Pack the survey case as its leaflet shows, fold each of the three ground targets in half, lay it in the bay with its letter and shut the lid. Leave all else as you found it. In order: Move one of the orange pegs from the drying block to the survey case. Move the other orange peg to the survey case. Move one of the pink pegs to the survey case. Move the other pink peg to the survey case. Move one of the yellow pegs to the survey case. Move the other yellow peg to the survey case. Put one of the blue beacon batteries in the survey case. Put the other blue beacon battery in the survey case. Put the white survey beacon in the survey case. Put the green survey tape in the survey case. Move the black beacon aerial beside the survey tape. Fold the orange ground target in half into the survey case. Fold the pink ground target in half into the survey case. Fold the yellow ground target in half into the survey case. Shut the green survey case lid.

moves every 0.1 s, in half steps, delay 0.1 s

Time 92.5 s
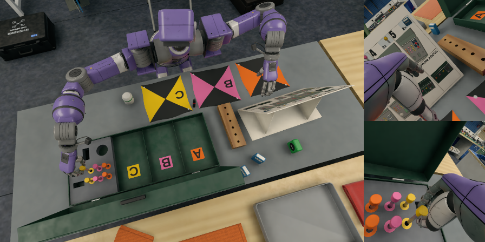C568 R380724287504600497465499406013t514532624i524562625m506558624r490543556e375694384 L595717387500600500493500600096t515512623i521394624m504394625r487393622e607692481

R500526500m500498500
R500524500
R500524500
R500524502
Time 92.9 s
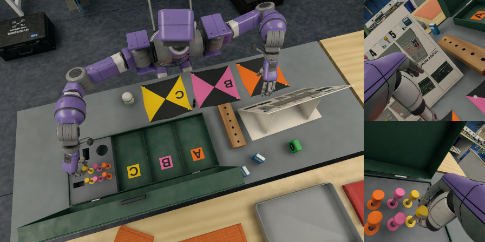C568 R380729287505600497465499406013t514532624i524562625m506558625r490543556e375695385 L595717387500600500493500600096t515512623i521394624m504394625r487393622e607692481

R500520500
R500518500
R500514500
R500510500
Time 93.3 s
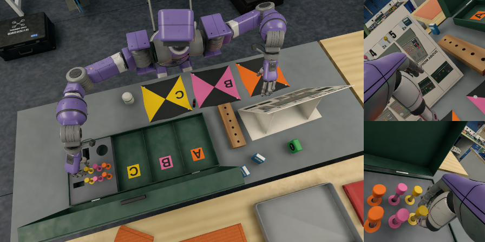C568 R380733287505600497465499406013t514532624i524562625m506558625r490543556e374696385 L595717387500600500493500600096t515512623i521394624m504394625r487393622e607692481

hold
hold
Rt501506499i499495499m500498500
Rt500500501i500500501m500499500
Rt500499500i500501500m500501500
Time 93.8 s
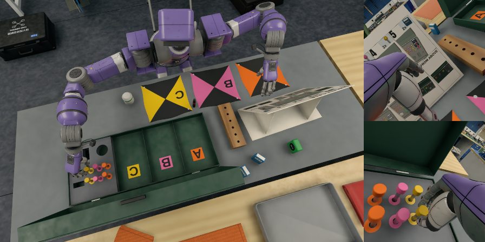C568 R380733287505600497465498406013t514532624i524562625m506558625r490543556e374696385 L595717387500600500493500600096t515512623i521394624m504394625r487393622e607692481

Rt500499500i500501500m500502500
Rt500498499i500502499m500503500
Rt500497500i500503500m500504500
Rt501492500i500508500m500511500r500498504
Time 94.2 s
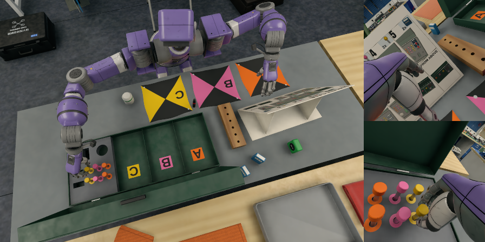C568 R380734287505600497465499406017t514530624i524564625m506560625r490543556e374696385 L595717387500600500493500600096t515512623i521394624m504394625r487393622e607692481

Rt501492500i500508500m500512500r500499505
Rr500499505
Rt501497500r500499505
Rr500499505
